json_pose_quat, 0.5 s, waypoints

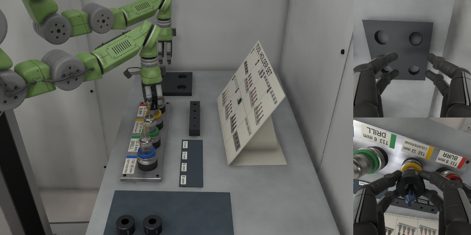R 441 139 123, 0 1 -100, -24 97 1, 29, tips 19 -24 145, 18 20 146, -18 20 145, -18 -25 145. L 484 523 118, -1 0 -100, 5 100 0, 51, tips 18 34 147, 18 -34 147, -18 -34 147, -18 34 146. Base. Camera 532 -1004 812, 0 83 -55, 100 -1 -3
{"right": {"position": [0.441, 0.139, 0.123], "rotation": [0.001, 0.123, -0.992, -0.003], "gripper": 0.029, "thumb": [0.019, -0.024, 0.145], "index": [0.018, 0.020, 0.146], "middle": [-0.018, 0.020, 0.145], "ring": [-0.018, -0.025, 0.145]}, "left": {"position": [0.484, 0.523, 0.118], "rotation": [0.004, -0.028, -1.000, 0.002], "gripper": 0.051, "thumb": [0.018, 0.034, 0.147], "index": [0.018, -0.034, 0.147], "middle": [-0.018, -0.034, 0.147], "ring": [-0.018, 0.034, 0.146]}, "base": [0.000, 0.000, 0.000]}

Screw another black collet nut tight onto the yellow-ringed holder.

{"right": {"position": [0.441, 0.137, 0.123], "rotation": [-0.001, -0.349, -0.937, 0.000], "gripper": 0.014, "thumb": [0.018, 0.001, 0.134], "index": [0.018, -0.017, 0.126], "middle": [-0.018, -0.016, 0.125], "ring": [-0.018, 0.010, 0.129]}, "left": {"position": [0.483, 0.522, 0.119], "ring": [-0.018, 0.034, 0.147]}}
